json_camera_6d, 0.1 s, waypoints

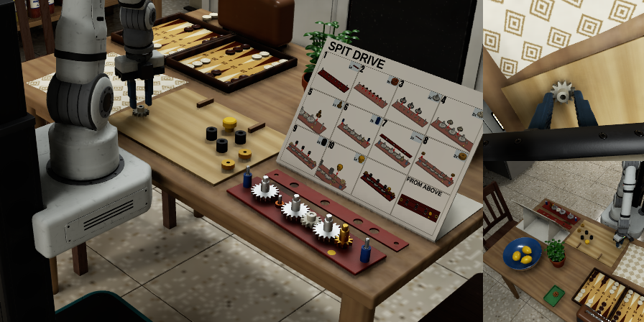R -247 -146 1979, -3 87 49, 86 -22 45, 30. Base. Camera 920, 3 -86 -50
{"arm": {"position": [-0.247, -0.146, 1.979], "rotation": [-0.504, -0.440, 0.744, 0.863, -0.225, 0.452], "gripper": 0.030}, "base": [0.000, 0.000, 0.000]}

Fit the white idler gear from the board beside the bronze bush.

{"arm": {"position": [-0.249, -0.137, 1.984], "rotation": [-0.502, -0.441, 0.744, 0.864, -0.225, 0.451], "gripper": 0.040}, "base": [0.000, 0.000, 0.000]}
